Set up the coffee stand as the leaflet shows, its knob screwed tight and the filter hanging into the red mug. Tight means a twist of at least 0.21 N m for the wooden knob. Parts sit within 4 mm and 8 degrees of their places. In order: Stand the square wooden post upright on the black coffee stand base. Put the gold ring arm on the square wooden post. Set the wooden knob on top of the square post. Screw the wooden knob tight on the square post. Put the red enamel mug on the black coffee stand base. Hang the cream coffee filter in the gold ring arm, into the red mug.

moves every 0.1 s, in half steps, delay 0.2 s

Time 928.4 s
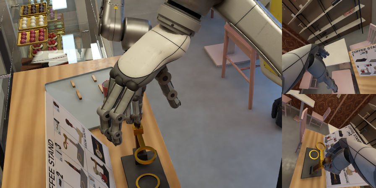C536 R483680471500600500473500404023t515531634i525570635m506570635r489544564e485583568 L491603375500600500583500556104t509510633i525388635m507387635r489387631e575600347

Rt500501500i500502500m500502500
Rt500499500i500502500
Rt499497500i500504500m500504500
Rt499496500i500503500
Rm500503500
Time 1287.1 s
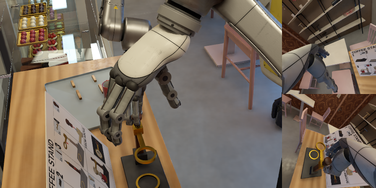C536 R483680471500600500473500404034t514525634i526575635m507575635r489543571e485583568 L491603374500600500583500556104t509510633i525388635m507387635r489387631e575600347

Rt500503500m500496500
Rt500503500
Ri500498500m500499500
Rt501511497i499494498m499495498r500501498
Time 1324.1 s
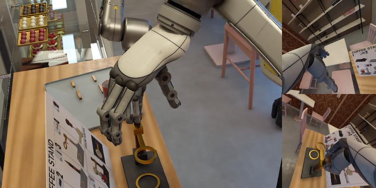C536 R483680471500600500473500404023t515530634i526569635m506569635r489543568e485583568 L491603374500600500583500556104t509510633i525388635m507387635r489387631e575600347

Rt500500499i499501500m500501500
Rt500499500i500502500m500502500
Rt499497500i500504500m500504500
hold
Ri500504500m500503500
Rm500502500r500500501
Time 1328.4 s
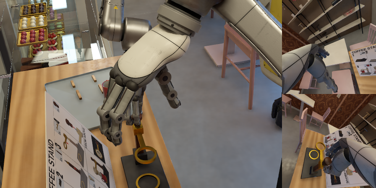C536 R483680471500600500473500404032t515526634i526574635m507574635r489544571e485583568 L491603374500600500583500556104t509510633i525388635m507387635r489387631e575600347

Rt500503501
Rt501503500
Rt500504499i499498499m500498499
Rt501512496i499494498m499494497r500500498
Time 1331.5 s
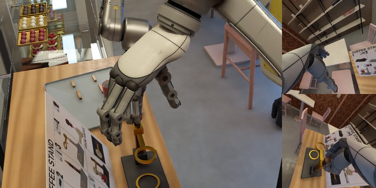C536 R483680471500600500473500404026t515529634i525572635m507571635r489544571e485583568 L491603375500600500583500556104t509510633i525388635m507387635r489387631e575600347

Rt500510497i500497499m500495498r500500497
Rt501512497i499496499m500494498r500500497
Rt501514496i499495499m499493498r500500497
Rt501514496r500500497
Rt501516496i499494499m499492498r500501497
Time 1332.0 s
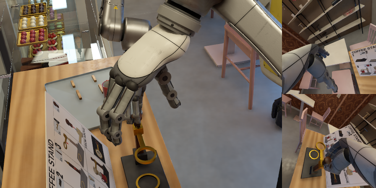C536 R483680471500600500473500404023t515531634i526570635m507570635r489544567e485583568 L491603375500600500583500556104t509510633i525388635m507387635r489387631e575600347

Rt500508498i500497499m500496499r500500499
Rt500499500i500500499m501500500r500500502
Ri500501500m501501500
Ri500501500m500501500
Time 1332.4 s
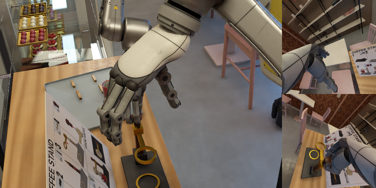C536 R483680471500600500473500404023t515531634i525570635m506570635r489544564e485583568 L491603375500600500583500556104t509510633i525388635m507387635r489387631e575600347

Rt500500499i500502501m500502500
Rt500499500i500502500
Rt500497500i500503500m500504500
hold
Rr500500501
Rt500498500i500502500m500502500r500500503
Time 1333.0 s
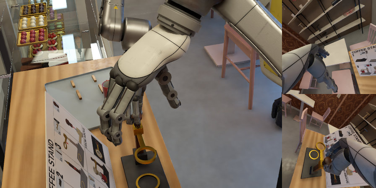C536 R483680471500600500473500404030t515527634i525573635m507574635r489544566e485583568 L491603374500600500583500556104t509510633i525388635m507387635r489387631e575600347

Rr500499504
hold
Ri500501500r500500502
hold
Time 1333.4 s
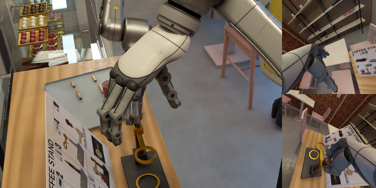C536 R483680471500600500473500404034t514525634i525575635m507576635r489543570e485583568 L491603374500600500583500556104t509510633i525388635m507387635r489387631e575600347

Rt500503501i500498501m500497500r500500501
Rt501504501i500497501m500495500
Ri500496500m500495500
Rt501505500i500494500m500495500
Rt500505499i500497500m500499500
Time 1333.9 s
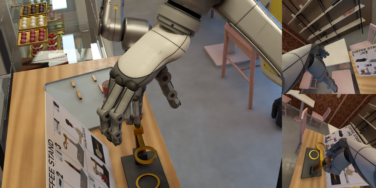C536 R483680471500600500473500404029t515528635i525574636m507573635r489543571e485583568 L491603374500600500583500556104t509510633i525388635m507387635r489387631e575600347

Rt501512497i499495499m500496498r500501498
Rt502519494i499492497m500492496r500500497
Rt501517495r500500497
Rt501517495r500500497
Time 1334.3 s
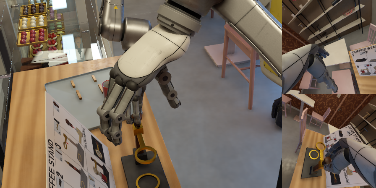C536 R483680471500600500473500404023t515531634i525570635m507570635r489544570e485583568 L491603375500600500583500556104t509510633i525388635m507387635r489387631e575600347

Rt501516496i499492498r500500497
Rt501517495r500500497
Rt501516495m499492498r500500497
Rt501516496i499493498m499493498r500501497
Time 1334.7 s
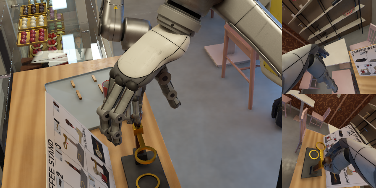C536 R483680471500600500473500404022t515532634i526569635m507570634r489543566e485583568 L491603375500600500583500556104t509510633i525388635m507387635r489387631e575600347

Rt500508498i499496499m500496499r500500499
Rt500500501i500500499m501500500r500500502
Rt500499500i500501500m501501500
Ri500501500
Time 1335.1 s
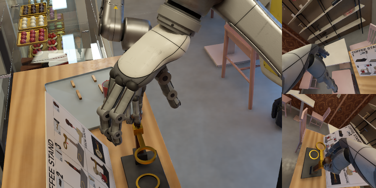C536 R483680471500600500473500404023t515531634i526569635m506570635r489544564e485583568 L491603375500600500583500556104t509510633i525388635m507387635r489387631e575600347

Rt500500499i500501500m500501499
Rt500500499i500502500m500502499
Rt499496499i500505500m500506499
Rt499495500m500506501r500500503
Ri500504500m500503501r500500504
Rt500499500r500500504
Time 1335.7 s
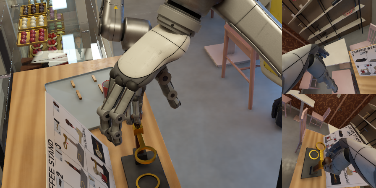C536 R483680471500600500473500404029t515528634i526573635m507573634r489544566e485583568 L491603374500600500583500556104t509510633i525388635m507387635r489387631e575600347

Rr500500503
hold
hold
hold
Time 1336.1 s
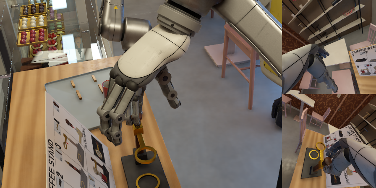C536 R483680471500600500473500404036t514525634i526577635m507577635r489544571e485583568 L491603374500600500583500556104t509510633i525388635m507387635r489387631e575600347

Rt500502500i500498500m500497500
Rt501504500i500496500m500495500
hold
Rt500503500i500496500m500495500
Rt500503500i500496500
hold
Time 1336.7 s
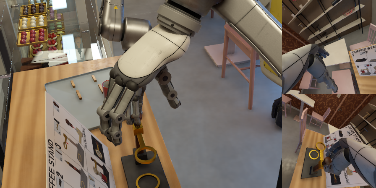C536 R483680471500600500473500404028t515528634i526573635m507572635r489544571e485583568 L491603375500600500583500556104t509510633i525388635m507387635r489387631e575600347

Rt500503499i499500500
Rt500509498i499498499m499495498r500500497
Rt501516496i499495498m499492497
Rt501516496r500500497
Rt501516496i499493499m500491497r500500497
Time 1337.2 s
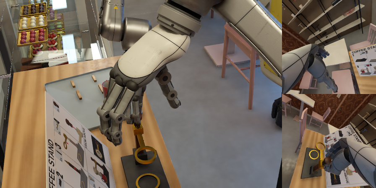C536 R483680471500600500473500404023t515531634i525570635m506570635r489544569e485583568 L491603375500600500583500556104t509510633i525388635m507387635r489387631e575600347

Rt500508498i500497499m500496498r500500499
Rt500499500i499500500m500501500r500500501
Ri500501500r500500502
Rt500499500i500501500m500501500
Rt500499500i500501500m500501500
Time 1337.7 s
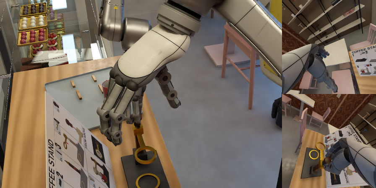C536 R483680471500600500473500404026t515529634i525571635m506571635r489544568e485583568 L491603374500600500583500556104t509510633i525388635m507387635r489387631e575600347

Rt500499500i500502500m500502500
Rt500497500i500504500m500503500
Ri500502500
Ri500502500m500503500r500500501
Ri500501500m500503500r500500502
Rt500499500i500502500
hold
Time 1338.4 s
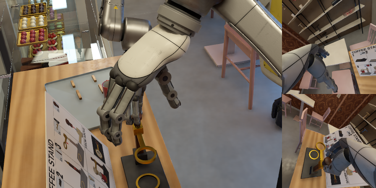C536 R483680471500600500473500404032t515526634i525574635m506575635r489544569e485583568 L491603374500600500583500556104t509510633i525388635m507387635r489387631e575600347

Rr500500501
hold
Rt500503500i500498500m500497500
Rt501504500i500497500m500495500
hold
Rt500503500i500497500m500495500
Rt500503500i500497500
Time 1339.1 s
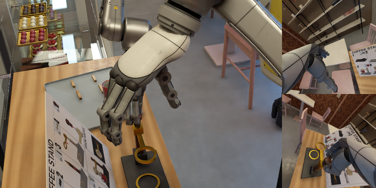C536 R483680471500600500473500404031t515528634i525574635m506574635r489544571e485583568 L491603374500600500583500556104t509510633i525388635m507387635r489387631e575600347

Rt500498500
Ri500497501m501500500
Rt500506499i500499500m500497499r500500499
Rt501512498i500498499m500494498r500500497
Rt501512498
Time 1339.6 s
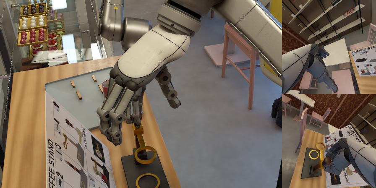C536 R483680471500600500473500404027t515528634i525570635m507570636r489544571e485583568 L491603374500600500583500556104t509510633i525388635m507387635r489387631e575600347

Rt501512497i499496499m500494498r500500497
Rt501514496i499494498m500493497r500500497
Rt501514496m500492497r500500497
Rt501515496i499493498m499491497r500500497
